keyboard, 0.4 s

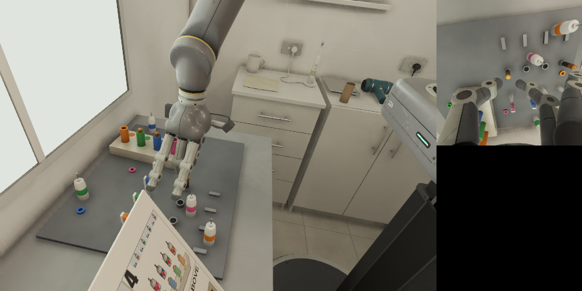R -39 420 493, -3 100 -6, -35 -7 -94, 26, tips 0 -26 176, 30 120 161, 0 23 178, -30 122 160. Base. Camera 523, 6 58 81, 100 -10 0

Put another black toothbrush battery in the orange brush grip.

> a1 f23
